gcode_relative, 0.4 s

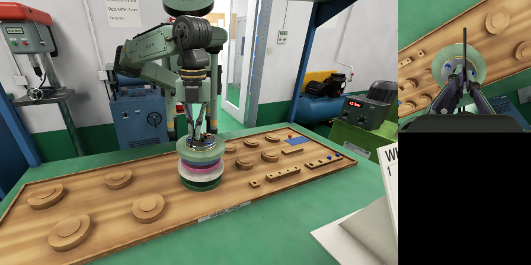R 713 -6 186, 0 0 -100, -16 -99 0, 4. Base. Camera 1175 -23 418, -89 6 -45, 7 100 -1

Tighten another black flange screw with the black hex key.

G91 G1 X-1.4 Y-3.1 Z-1.1 A0.3 B0.1 C-29.5 S0.0
